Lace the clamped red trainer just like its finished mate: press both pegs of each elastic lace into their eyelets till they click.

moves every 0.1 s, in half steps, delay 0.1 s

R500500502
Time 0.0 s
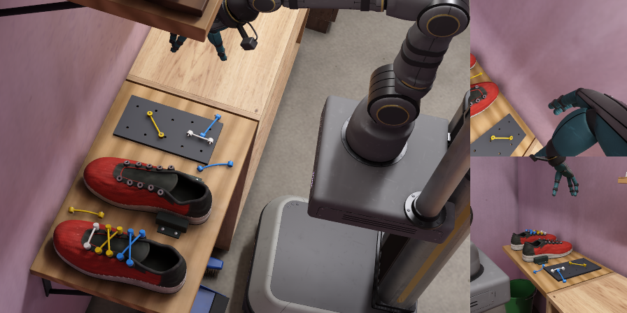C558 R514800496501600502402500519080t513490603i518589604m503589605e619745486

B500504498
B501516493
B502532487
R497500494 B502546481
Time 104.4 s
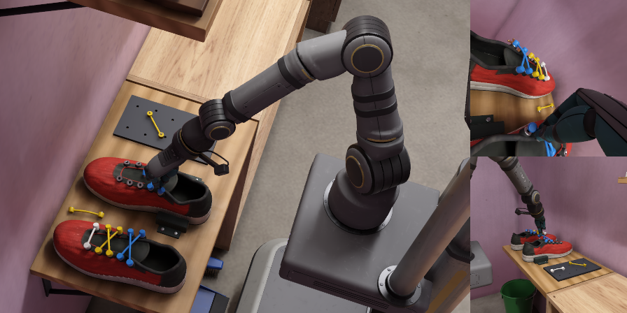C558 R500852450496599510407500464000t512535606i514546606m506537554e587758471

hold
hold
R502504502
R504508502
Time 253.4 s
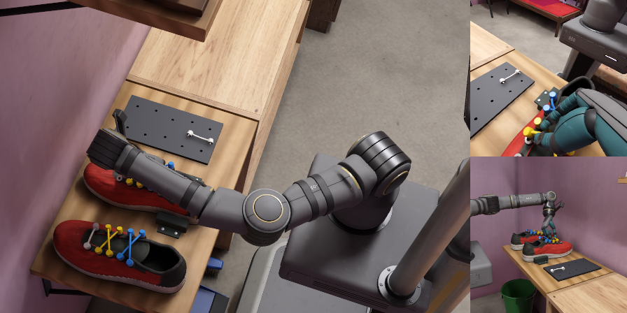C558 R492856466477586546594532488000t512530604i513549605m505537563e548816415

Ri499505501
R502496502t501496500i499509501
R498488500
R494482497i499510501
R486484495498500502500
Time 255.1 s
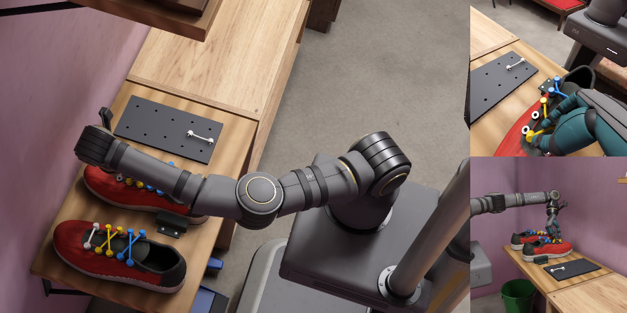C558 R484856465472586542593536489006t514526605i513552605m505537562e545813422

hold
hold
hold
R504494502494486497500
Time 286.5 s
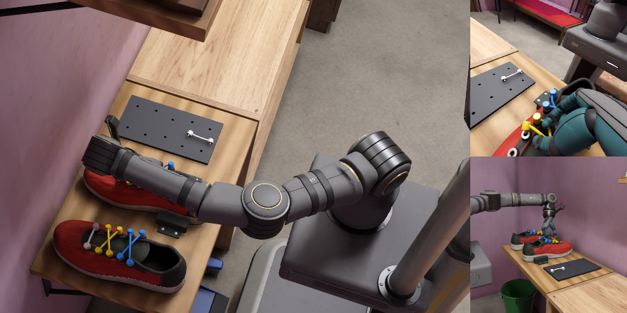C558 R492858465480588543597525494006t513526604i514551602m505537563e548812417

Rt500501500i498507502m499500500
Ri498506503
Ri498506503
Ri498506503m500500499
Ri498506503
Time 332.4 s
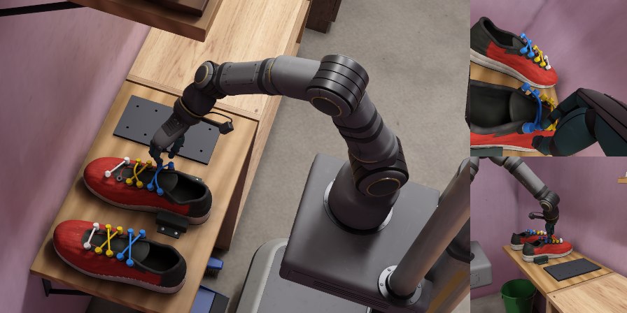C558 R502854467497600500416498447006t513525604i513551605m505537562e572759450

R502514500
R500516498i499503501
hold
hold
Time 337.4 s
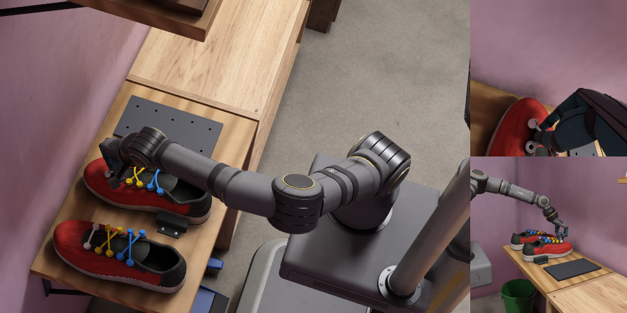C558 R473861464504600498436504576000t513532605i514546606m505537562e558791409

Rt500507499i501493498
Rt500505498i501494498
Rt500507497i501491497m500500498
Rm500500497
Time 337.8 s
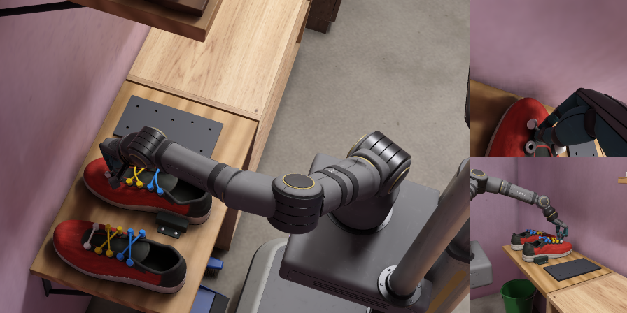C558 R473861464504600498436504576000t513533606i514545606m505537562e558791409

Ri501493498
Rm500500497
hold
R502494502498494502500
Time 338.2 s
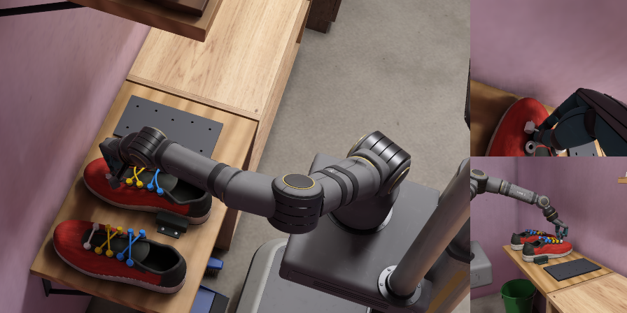C558 R473861464504600498436504576000t513532605i514544606m505537559e558791409

R504486504491484507500
R508482505479472510500e511422551
R514482505468458515500e513394594
R516484505462450515500
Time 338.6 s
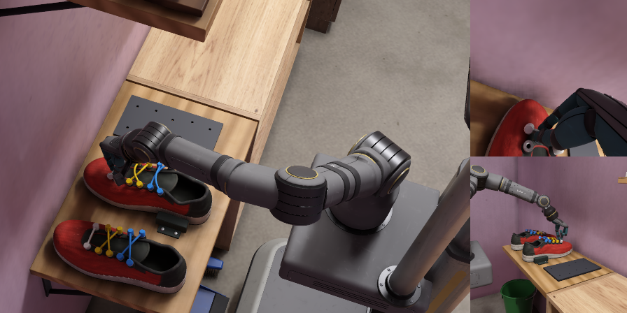C558 R474860464501600494430505571000t513532605i514544606m505537558e559785413

R516486503461446514500
R514488501463450513500
R512492501467456511500
R510496501475468508500
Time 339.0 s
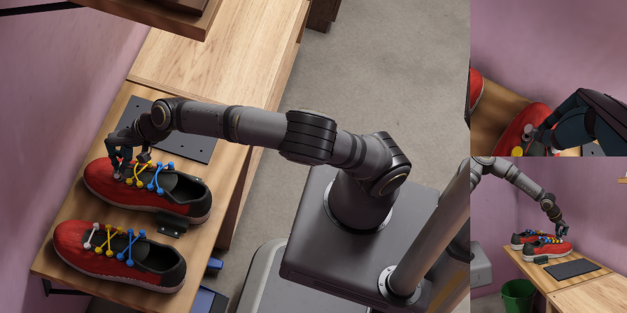C558 R476858463499597475414512550000t513532605i514544606m505537558e561770433

hold
R502500500492492501500
hold
hold
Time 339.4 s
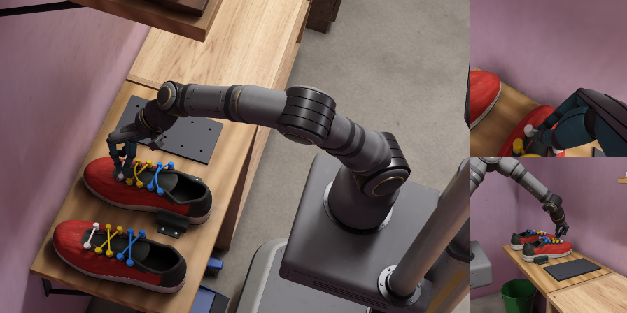C558 R478857462500593462406513532000t513532605i514544606m505537558e560769440

hold
R498500502
R496502502
R494502501
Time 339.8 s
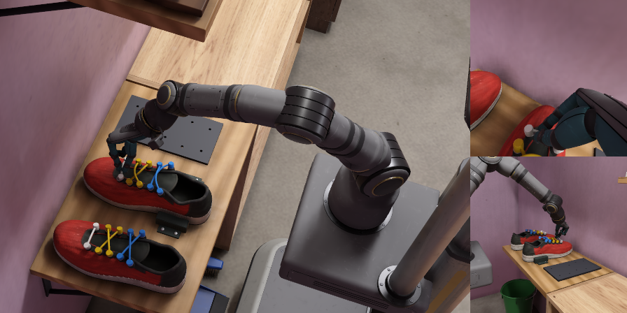C558 R478857462500592462406513532000t513532605i514544606m505537558e560769441

R492502501
hold
hold
R500500502
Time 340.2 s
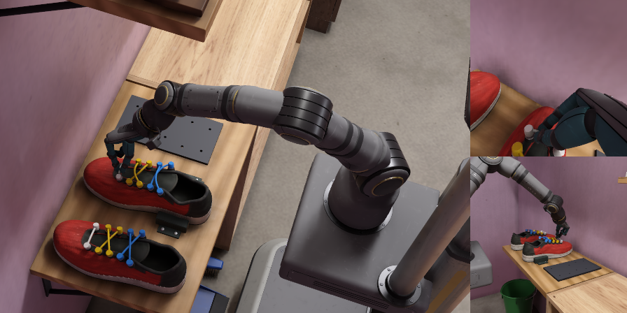C558 R477857462500592462406514532000t513532605i514544606m505537558e559770441

hold
hold
hold
hold
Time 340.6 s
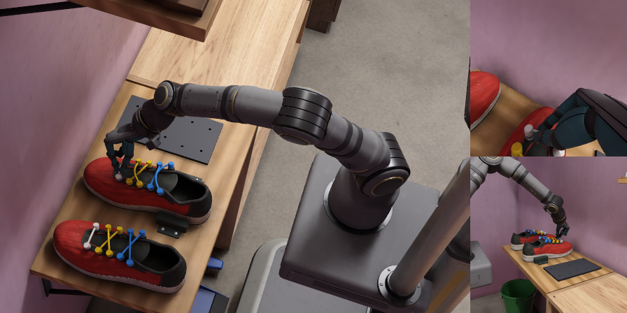C558 R477857462500592462406513532000t513532605i514544606m505537558e559770441

R500500500
R500502502
R500504502
R502506504
hold
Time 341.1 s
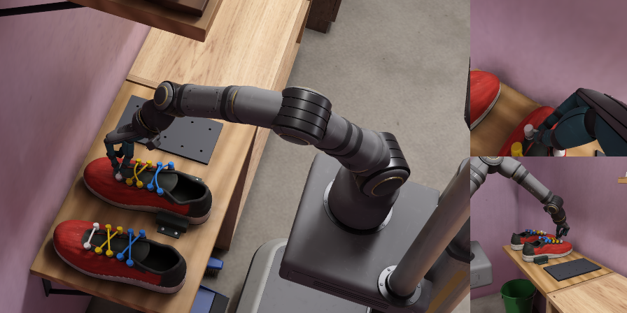C558 R477858462500592462406513532000t513532605i514544606m505537558e559770441

R504504502
R504502502
R506500501
hold
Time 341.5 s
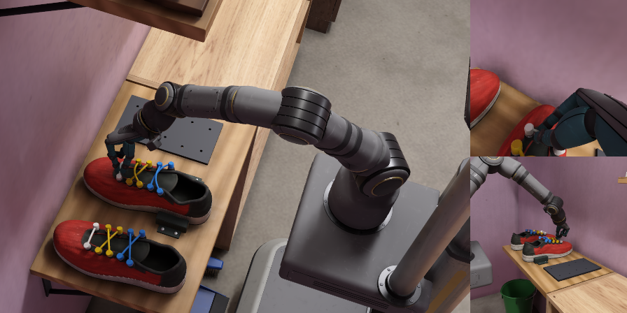C558 R477859463500592462406513532000t513532605i514544606m505537558e559770441

hold
R500500502
hold
hold
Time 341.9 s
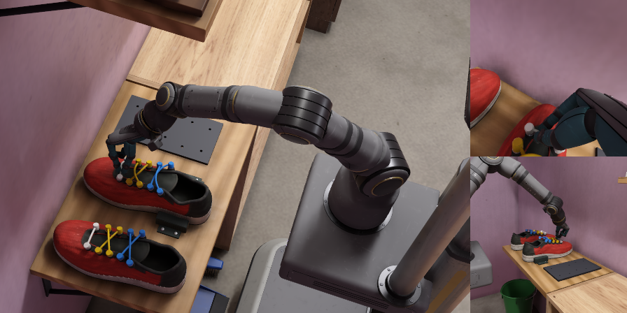C558 R477859463500592462406513532000t513532605i514544606m505537558e559770441

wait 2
Rt500508498i501494498
R502498504t500504498i500499499m500500501
Rt500497499i499506500m500500504
Rt499494499i498511501m500500505
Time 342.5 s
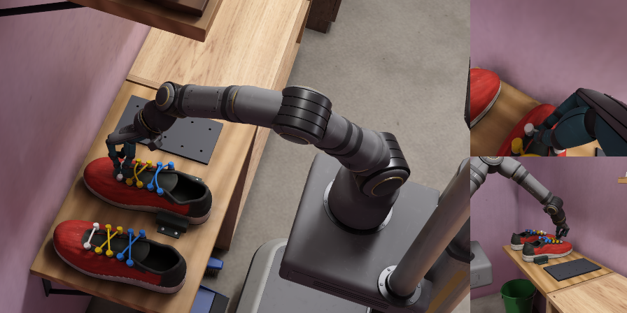C558 R477859463500592462406513532000t513531605i514544606m505537558e559770441

Rt500495499i498514500
Ri498513499
Ri499508496
Ri500505496
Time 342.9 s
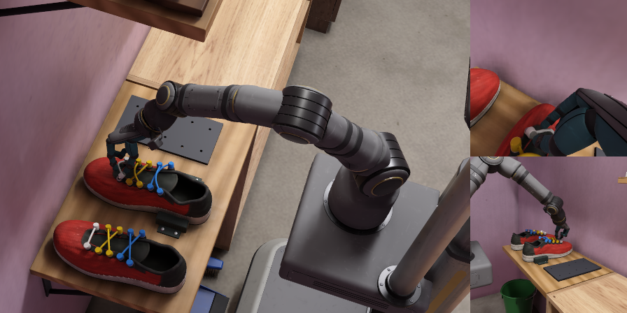C558 R478859463500592462406513532006t513526604i513553606m505537563e559770441

hold
Ri500498501
Ri500496502
Ri500495502
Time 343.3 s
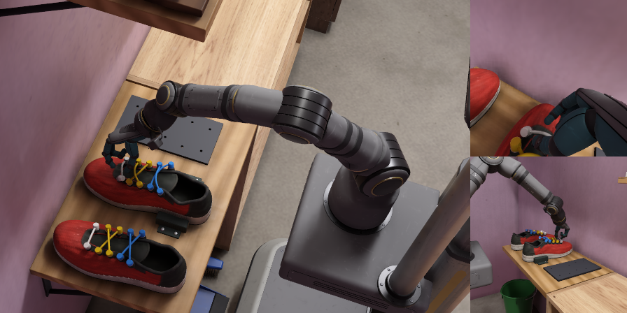C558 R478859463500592462406513532009t513525604i513558603m505537563e559770441

hold
hold
R500486500
R502474500502502498500
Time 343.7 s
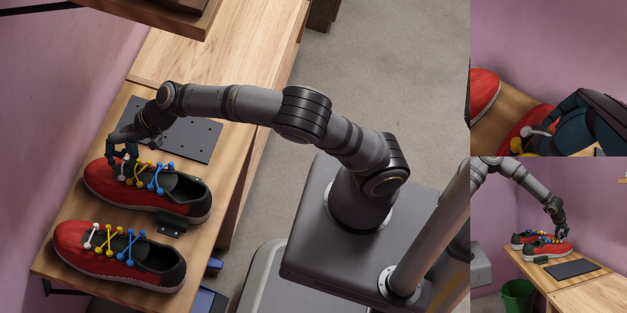C558 R478859463500592462406513532007t513525604i513553605m505537563e559770441

R502468496511516491500
R505472492522536482500e521498430
R505480486531556473500e515526385
R503482484537568465500e501564359
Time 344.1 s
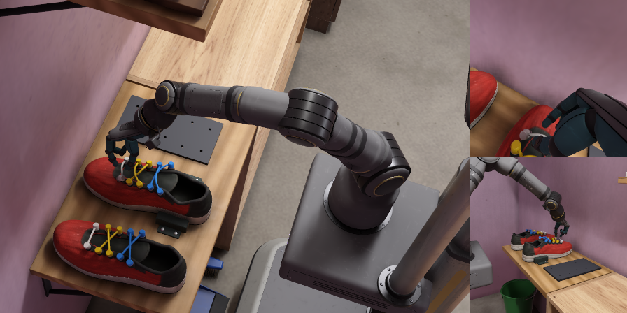C558 R478855463502594466409516539007t513525604i513553605m505537563e562768437

R501484486535566465500e490586373
R499486490529556469500
R501492494520538480500
hold
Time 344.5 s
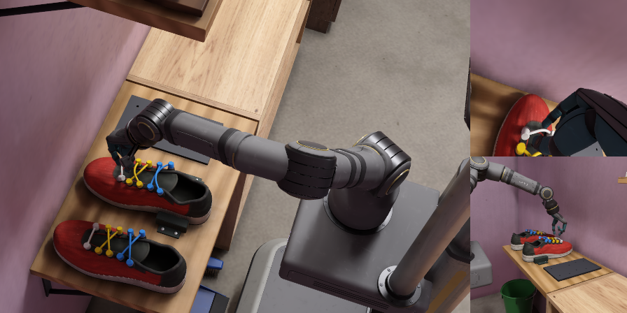C558 R478853462510598480431521569007t513525604i513553605m505537563e561779417

hold
hold
hold
R508504483
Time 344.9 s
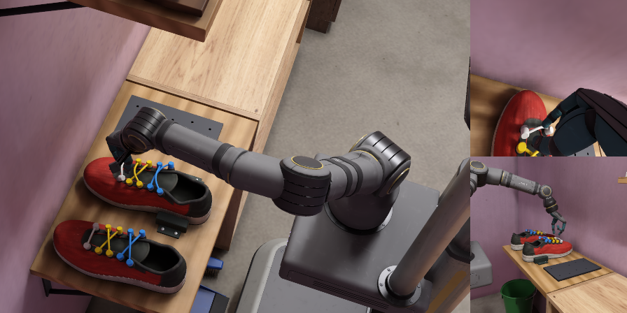C558 R479853461514598485441520578007t513525604i513553605m505537563e560783414

R515508465498498500500
R520514460
R517518469
R507518485500500500500
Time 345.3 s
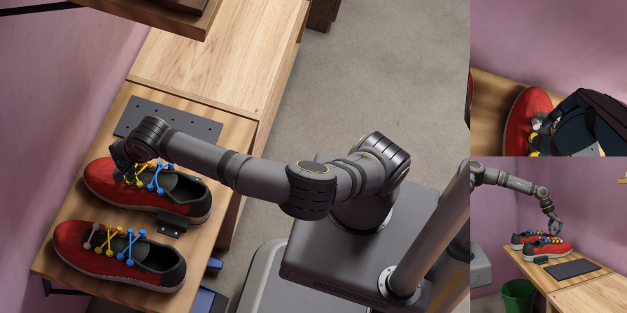C558 R481854456514598485440521578007t513525604i513553605m505537563e562783411

R498514496502500502500
R492508503506500505500
R489502505509500507500
R487500505511500509500
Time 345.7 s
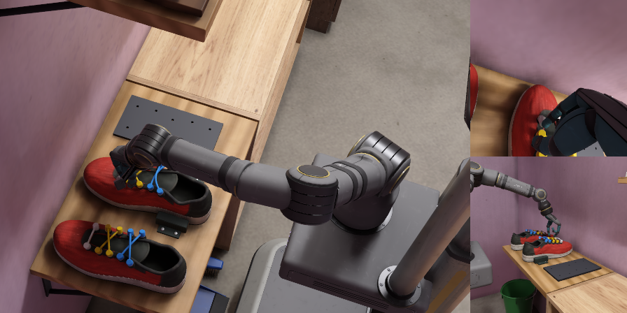C558 R481857455513598486440519578007t513525604i513553605m505537563e563784410

R487500505513500509500
R487502505511500509500i500501501
R489504505509500509500
R493506505
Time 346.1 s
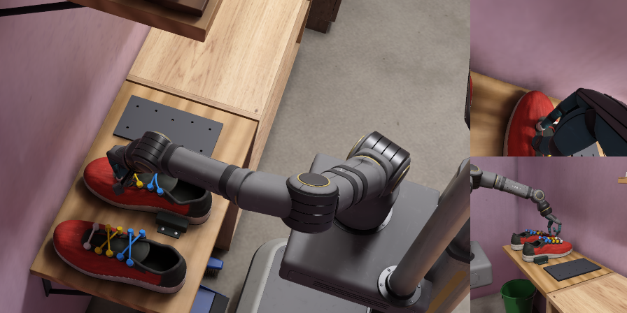C558 R478856456508599493439510579006t513525604i513552605m505537563e564786407

R498508504i499503501
R500502502
R500496500i499505501
R500494500i499506501
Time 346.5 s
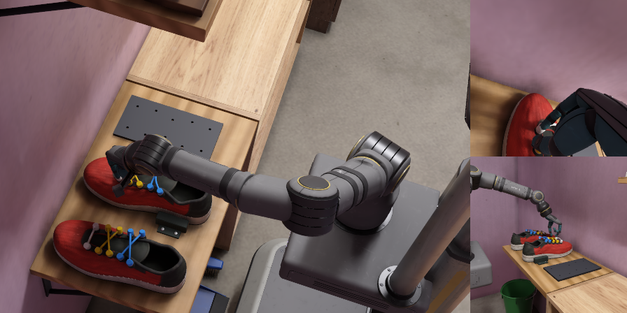C558 R478857456506600495439507579006t513525604i513550605m505537563e564787406

hold
R502500500i500501500
R502506502i500499500
R502510502
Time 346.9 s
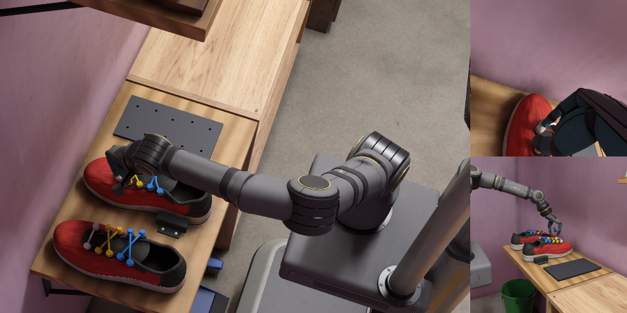C558 R478856456506600495439507579008t513525604i513555606m505537563e564787406

R504512504i500499499
R501512506
R499510506
R497508508i499504501
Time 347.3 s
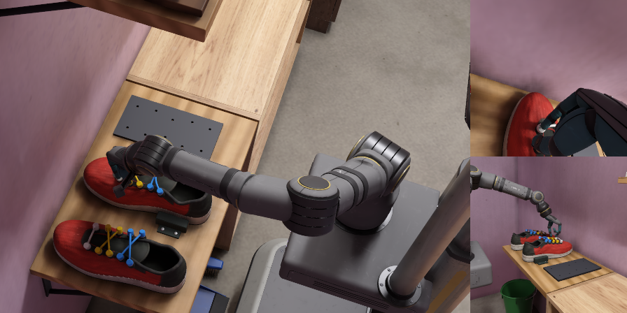C558 R478857456505600495439507579005t513525604i513549604m505537563e564787406

R499508506i499506502
R502510504i499507503
R504510502i499509503
R506510501i498511503
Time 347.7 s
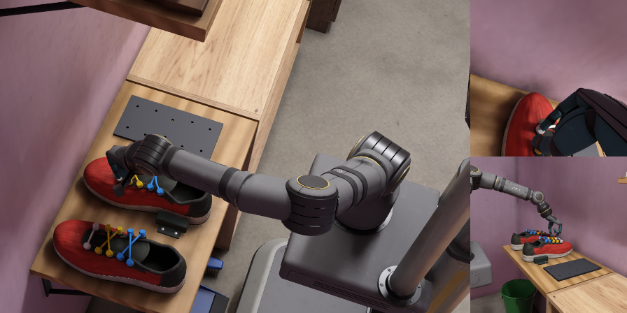C558 R478857457505600495439507579004t513525604i514547603m505537563e564787407

R506512501i498512503
R504514502500500498500i498513503
R500516504i498514503
R499516506
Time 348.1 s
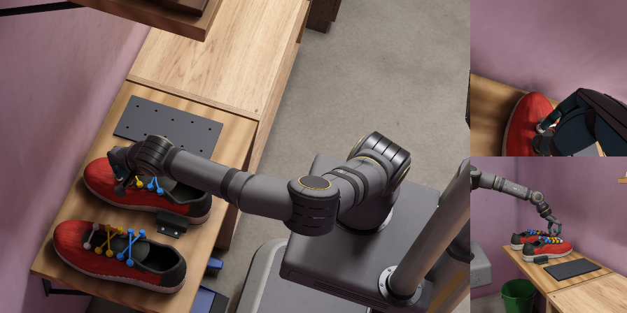C558 R478857456505600496439506579005t513525604i514548604m505537563e564787406

Ri498516504
Ri498517504
Ri497519504
Ri497521503
Ri497522503
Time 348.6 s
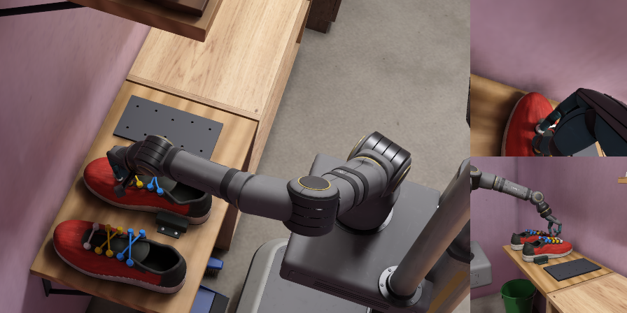C558 R478857456505600496439506579004t513525604i514547604m505537563e564787406

R500512504i497523503
R498506502i497524503
R496498502i497525503
R496494500i497525502
R496490500i499508500
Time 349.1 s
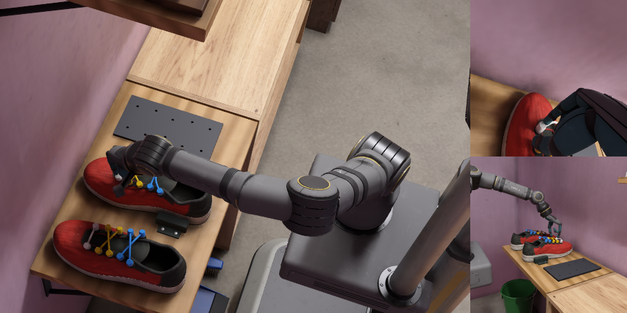C558 R478857456506600496439507579011t513525604i512561607m505537563e564787407

R496486498i501488499
Ri502483498
R498498502i502485498
R502504504
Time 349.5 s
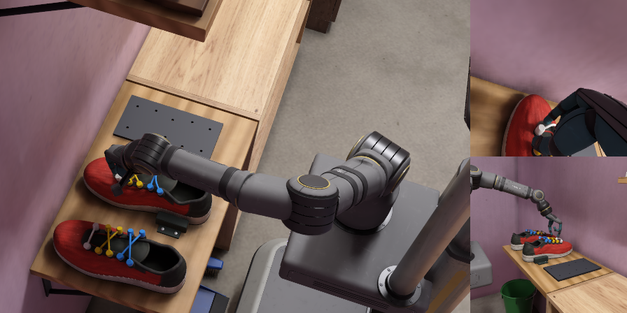C558 R477856456506600495439507579011t513525604i512561607m505537563e564787407

R502508504e499510494
R504510504e499510494
R504512504e498508496
R504510504
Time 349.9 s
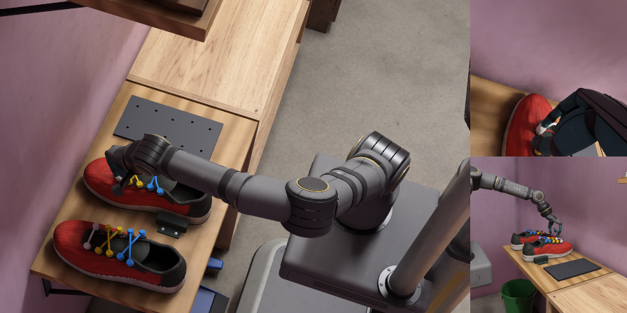C558 R477857456506600495439507579007t513525604i513554605m505537563e564788406

R502508504
R502508504
R500508504
R500510504i499502501
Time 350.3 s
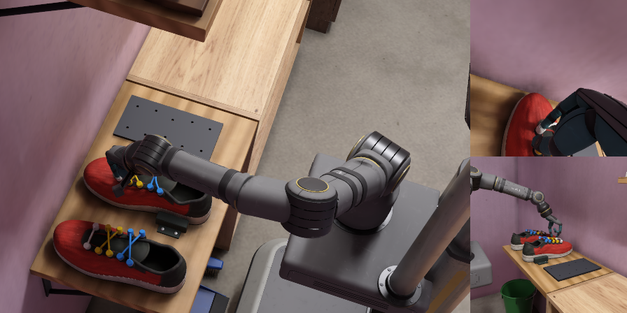C558 R478857457505600496439507579006t513525604i514551604m505537563e563788406

R502510504i499503501
R502512502i499504502
R504512502i499505502
Ri499506502
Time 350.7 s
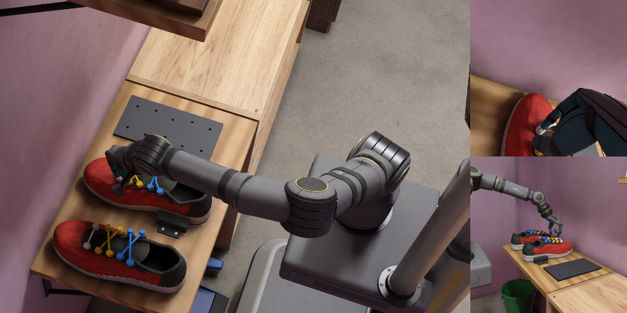C558 R477858457505600496439507579005t513525604i513550605m505537563e563788406

R506514503
Ri498507501
Ri498508501
Ri498508502
Ri498509502
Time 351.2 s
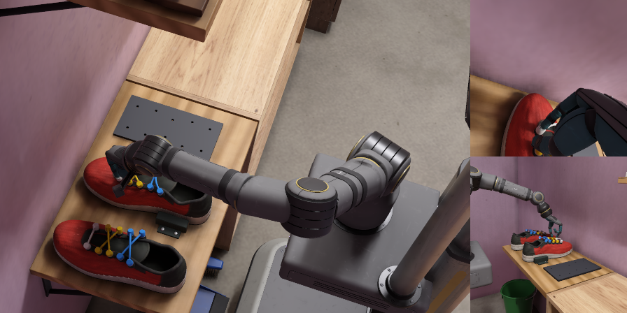C558 R477858457505600496439506579006t513525604i513551604m505537563e563788406

R504512502
R504504500i498509502
R504496498i498510502
R506486505
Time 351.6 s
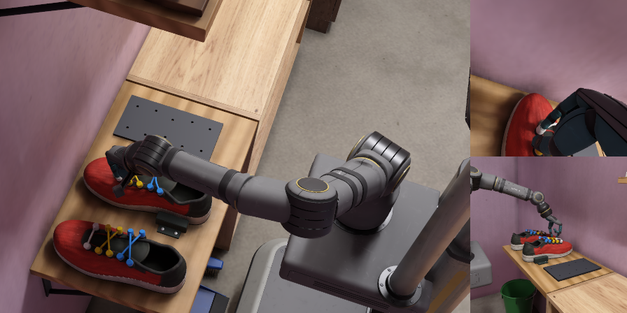C558 R477858457505600496439506579006t513525604i513551605m505537563e563788406

R506480517
R511476531i499503500
R513478537i501495499
R511486531i501494498
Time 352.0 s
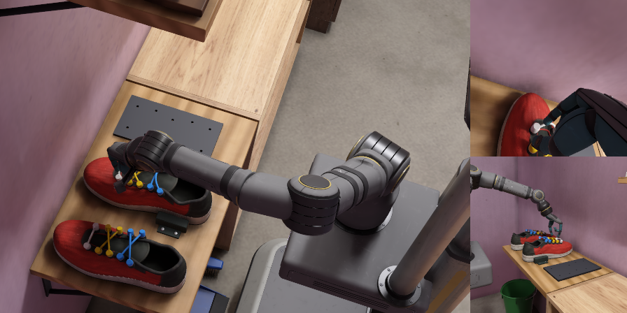C558 R479855458506600495439507579010t513525604i512560607m505537563e564786407

Ri501495499
hold
Ri500499500
hold
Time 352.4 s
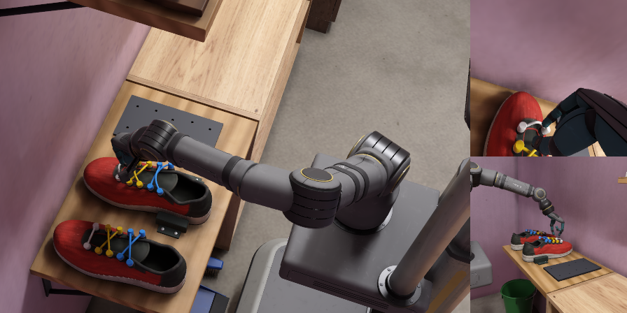C558 R480853462506600495439507579007t513525604i513554605m505537563e564784408

hold
R504484504500490500500t500494500i500506500
R509466511500478500500t500488500i500512500
R522448518500462502500
R540442528500450502500
R569448536502436502500
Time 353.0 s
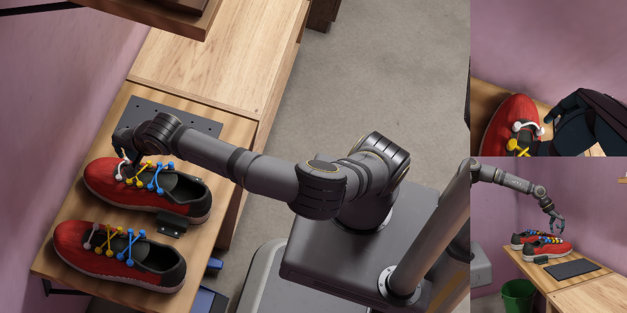C558 R481850463506600496434507574018t513518604i513561605m505537563e567778411

R594460547502428502500
R612472550502424502500
R616476553502424502500
R608478546500428500500
